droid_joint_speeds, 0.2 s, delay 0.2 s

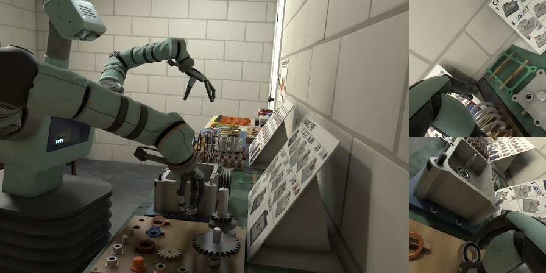R joints 108 67 -103 104 135 -41 -24, 508 -121 936, 0 0 -100, 27 96 0, 28, tips 13 18 104, 19 58 105, 4 58 105. L joints 89 136 -57 128 130 -79 53, 353 423 1132, 0 0 -100, -99 -16 0, 81, tips 13 10 103, 18 -89 104, 3 -90 105. Torso joints 200. Camera 741 -872 1241, -26 95 -18, 96 28 6

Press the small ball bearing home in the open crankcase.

[0.39, -0.37, -0.11, 0.20, -0.36, 0.27, 0.75, 0.84, 0.000, 0.000, 0.000, 0.000, 0.000, 0.000, 0.000, 0.000, 0.000, -0.01, -0.01, 0.01, -0.01, 0.00, -0.01, 0.01, 0.00, 0.000, 0.000, 0.000, 0.000, 0.000, 0.000, 0.000, 0.000, 0.000, -0.002]
